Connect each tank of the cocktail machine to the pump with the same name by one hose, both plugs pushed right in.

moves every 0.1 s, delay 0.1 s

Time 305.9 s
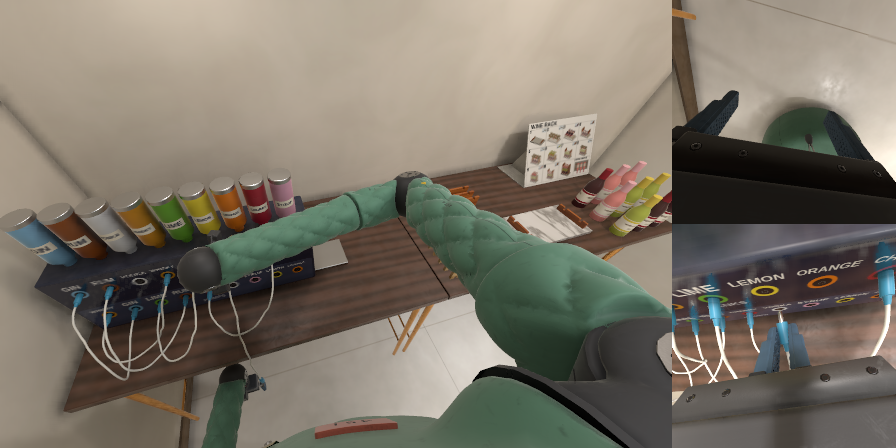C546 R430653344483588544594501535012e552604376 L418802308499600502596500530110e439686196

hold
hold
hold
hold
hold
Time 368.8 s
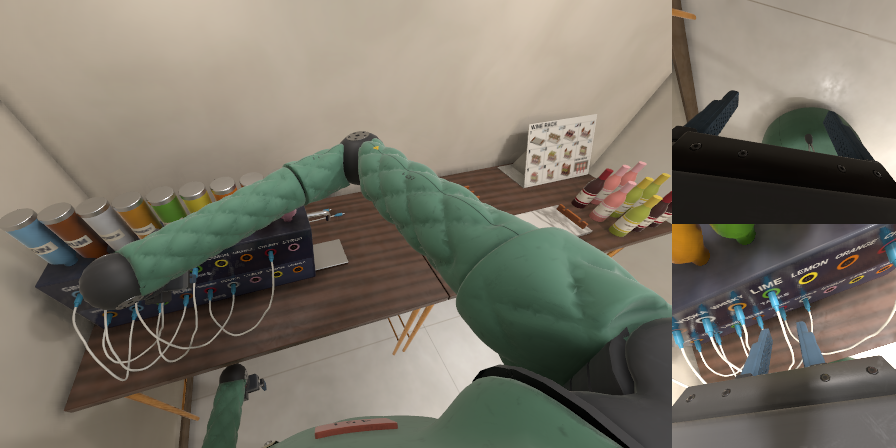C546 R414637332493586551599501511033e519579377 L418802308499600502596500530110e439686196

R548498512501505500500e535475514
R548497512501506500500
R548498513501506500500e541492509
R546497513501506500500e536473509
R546497513501506500500e537472508
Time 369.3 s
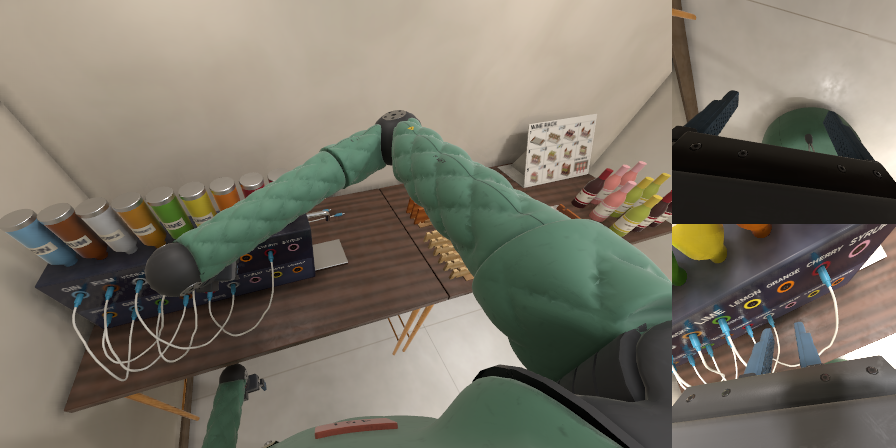C546 R438636339498585553600502502028e539570383 L418802308499600502596500530110e439686196

R547497513501506499500
R548498514500507499500e547496504
R547498514500508500500
R547499515500509500500e547498500
R547500517500510500500
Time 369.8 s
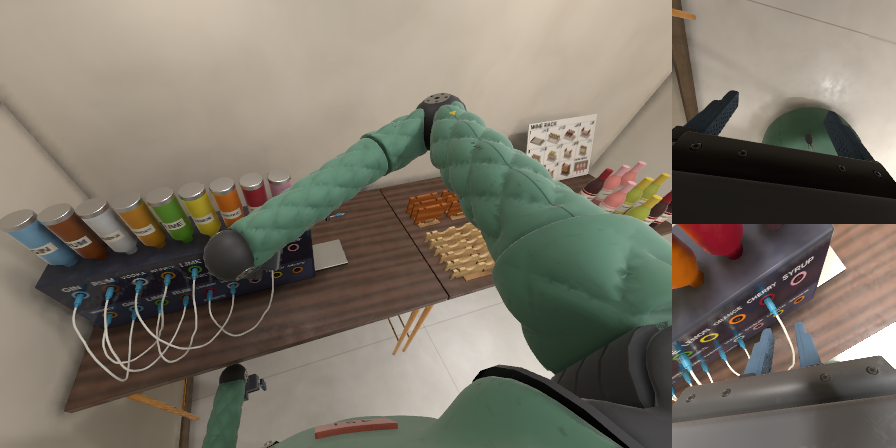C546 R462636347504584553599502489028e560562386 L418802308499600502596500530110e438686196

R547499520500510499500e550497496
R547498521500509499500
R546498522500509500500e553494492
R546499523500510500500 Le499503503
R545497524501510500500
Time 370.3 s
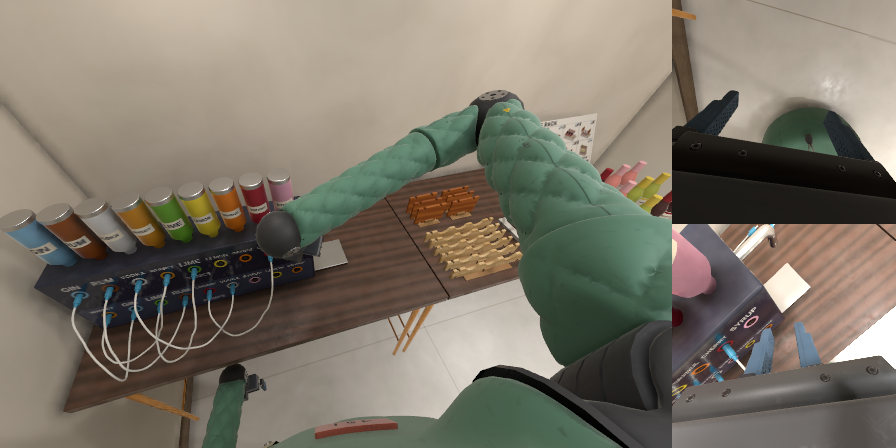C546 R486635358514585552596501472028e587559383 L417801308499600502596500530110e438685196

R543496524501509500500
R541499524500509499500e545497485
R537497525500509499500
R535497526500509500500e536493485
R532498525500509500500 Le500503503
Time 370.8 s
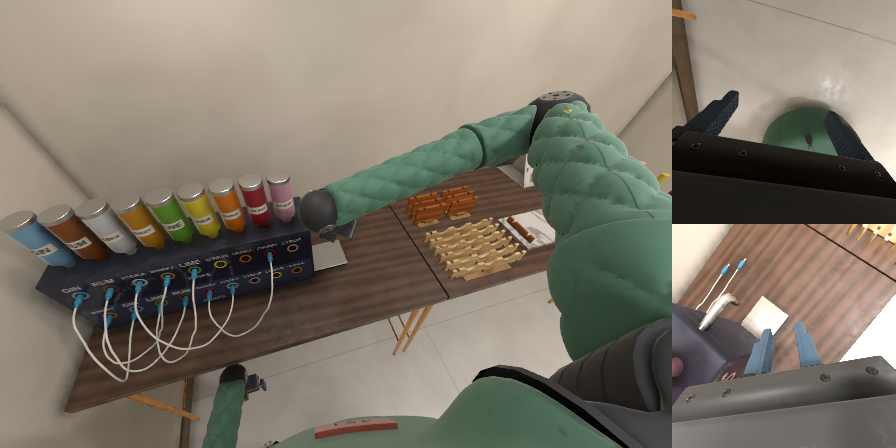C546 R507635372523584549590501456028e612558375 L417802308499600502596501530110e437686196

R529497525500510500500
R525497525500510500500
R524503528500511500500
R521501534500511500500
R519502538499511501500
